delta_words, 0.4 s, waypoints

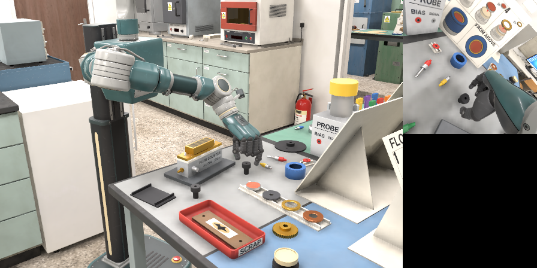R 126 473 1081, 0 100 0, 76 0 -65, 32, tips 15 14 125, 15 79 126, 7 44 74, -10 40 66, -22 38 59. Base. Camera 524, -1 34 94, 100 2 0

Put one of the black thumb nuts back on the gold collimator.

R down 15 tipaway 0 close 8t500508499i501488499m499500500r500499500l501501500
